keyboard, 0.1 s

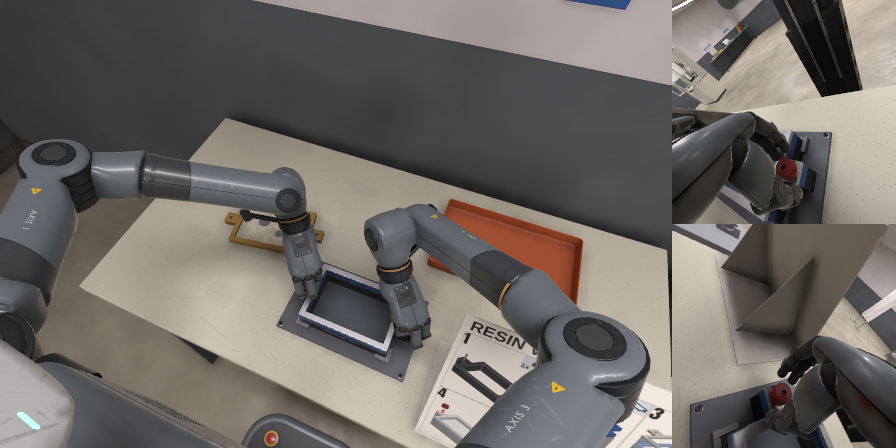R 123 757 260, 0 100 0, 33 0 -94, 44, tips 16 16 123, 26 76 124, 6 78 124, -13 41 62. L -99 758 356, -1 100 1, -32 -1 95, 45, tips 17 -16 123, 26 -78 125, 6 -77 125, -13 -41 62. Base. Camera 1699, -3 83 55, 100 3 0

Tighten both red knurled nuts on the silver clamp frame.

R> q11 z2 L> q11 z2 ring 0 -1 1
